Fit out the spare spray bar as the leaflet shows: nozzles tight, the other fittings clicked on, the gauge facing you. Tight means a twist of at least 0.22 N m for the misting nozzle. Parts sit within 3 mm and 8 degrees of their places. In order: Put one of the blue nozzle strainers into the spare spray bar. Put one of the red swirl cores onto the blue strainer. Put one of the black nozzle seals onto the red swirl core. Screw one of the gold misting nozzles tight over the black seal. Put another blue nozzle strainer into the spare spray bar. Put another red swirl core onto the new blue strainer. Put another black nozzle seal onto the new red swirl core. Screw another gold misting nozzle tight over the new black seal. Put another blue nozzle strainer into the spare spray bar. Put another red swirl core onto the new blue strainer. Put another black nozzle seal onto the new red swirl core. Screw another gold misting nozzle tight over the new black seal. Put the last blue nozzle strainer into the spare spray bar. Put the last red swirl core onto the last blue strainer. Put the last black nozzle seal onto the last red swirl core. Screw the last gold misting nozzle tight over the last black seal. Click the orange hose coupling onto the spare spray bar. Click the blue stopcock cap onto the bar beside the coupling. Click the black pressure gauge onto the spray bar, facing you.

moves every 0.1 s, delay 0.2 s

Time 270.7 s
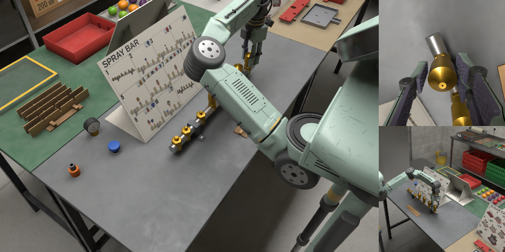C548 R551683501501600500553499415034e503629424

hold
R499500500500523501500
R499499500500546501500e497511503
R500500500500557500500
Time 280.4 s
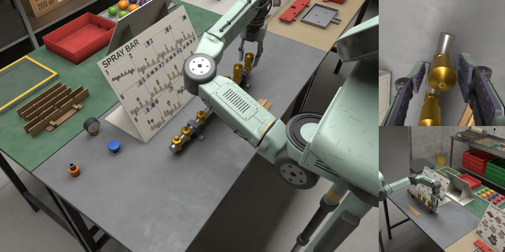C548 R551683501501600500592499462048e501646430

R499475498501499501500e503483498
R497470497501498501500e503483497
R492471492500496500500
R483475485499494500500
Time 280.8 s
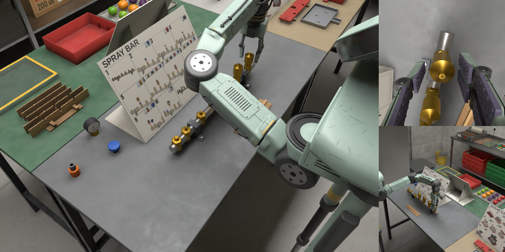C548 R551676501500600501593500462048e502640429

R474482477500493500500
R465488471500491500500e476487463
R460494466499489500500e474484454
R460498465499488500500e476491455
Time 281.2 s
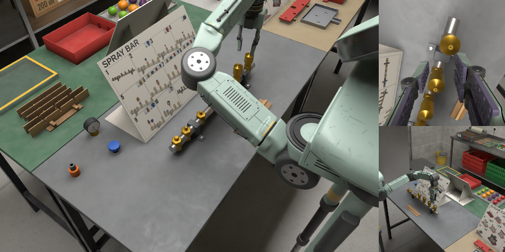C548 R542666493500600501596500471037e495635418

R460501464499488500500e477499456
R461501464499488500500e479503456
R462500463499487500500e482503455
R462499462499486500500e485503455
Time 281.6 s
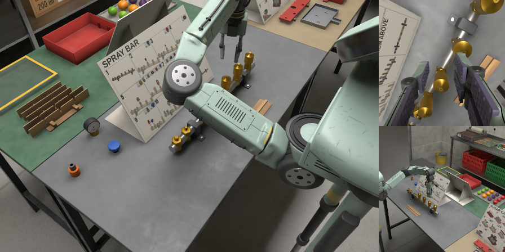C548 R525665478500600501599500489037e485633399

R461499462500485500500e487504454
R460501461500485500500e492497449
R458501460499485500500e498489446
R458500461499485500500e500494450
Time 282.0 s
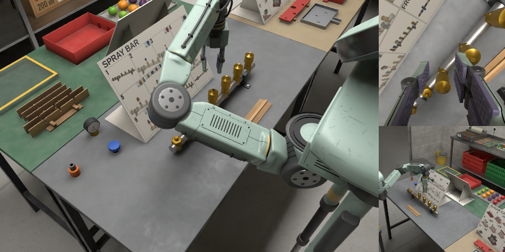C548 R508665462500600501600500509037e479634378

R458498463499484500500e501500456
R458499463499484500500e502503460
R458498462500484500500e504503461
R459498461500484500500e505504462
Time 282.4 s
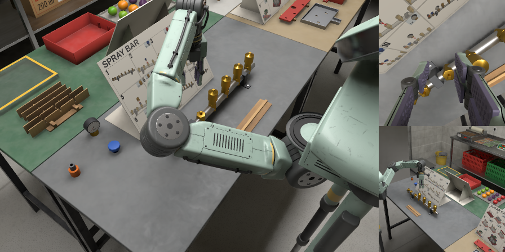C548 R490665445500600500595500532037e480633358

R459500461499484500500e507502465
R456502461499484500500e513491465
R456504464499485500500e513490470
R456505465499485501500e510496476
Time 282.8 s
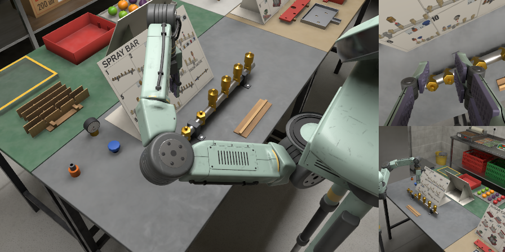C548 R472665429501600500584499554037e483633342

R457508468500485501500e505505482
R456510470500485501500e503507487
R456512472500485500500e501507492
R453513473500486501500e499507496
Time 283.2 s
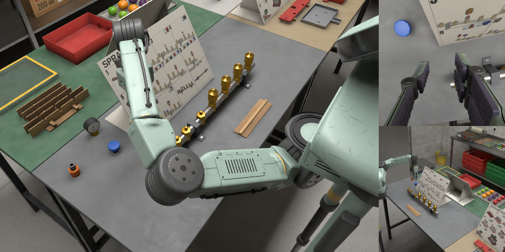C548 R453667414501600501570499571037e486634334

R453515474499487501500e498508499
R455517475499487501500e496509502
R455518476500487501500e495510504
R455519478500488501500e494509508
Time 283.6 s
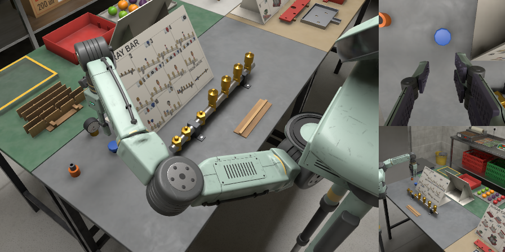C548 R434673402501600500554500584037e485638333

R455520478500489501500e492510512
R457522479500491501500e491511514
R466523483500492501500e493511511
R478524489499494501500
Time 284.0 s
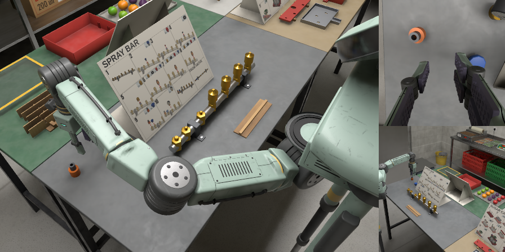C548 R414682392501600500538499592037e482642338

R488518495499497501500
R495509499
hold
R501500501500500501500
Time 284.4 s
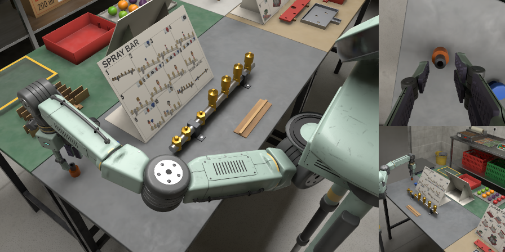C548 R406690388501600500532500595037e480646340

hold
hold
R501505499
R501511498500500500493
